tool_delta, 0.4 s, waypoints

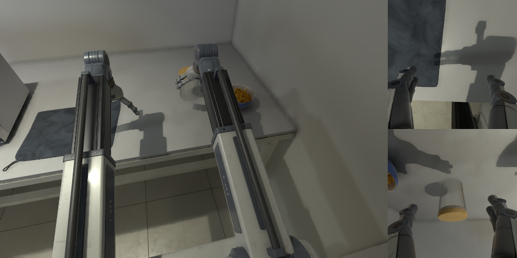R 2 501 731, -15 81 56, -97 0 -26, 126, tips 0 -75 145, 12 74 146, -12 74 146. L -317 569 591, 0 100 0, 98 0 21, 126, tips 0 75 145, 12 -74 147, -12 -74 147. Camera 666, 0 74 67, 100 0 0

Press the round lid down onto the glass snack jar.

R534499474500500500500t500500500i500500500m500500500 L500500500500500500500
